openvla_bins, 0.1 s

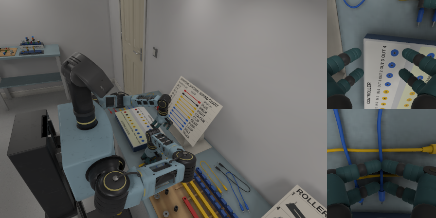R -73 320 1042, -9 81 58, -83 26 -49, 0, tips 19 -7 110, 19 7 110, -19 10 109, -19 -10 109. L -15 135 1108, -9 81 58, -81 28 -52, 57, tips 19 37 119, 19 -36 119, -19 -37 119, -19 36 119. Base. Camera 862, 9 -81 -58

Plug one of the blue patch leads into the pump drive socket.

128 128 128 128 128 128 0 128 132 124 128 122 122 128 122 122 128 134 122 128 128 128 128 128 128 130 128 128 128 128 128 128 128 128 128 128 128 128 128 128 128
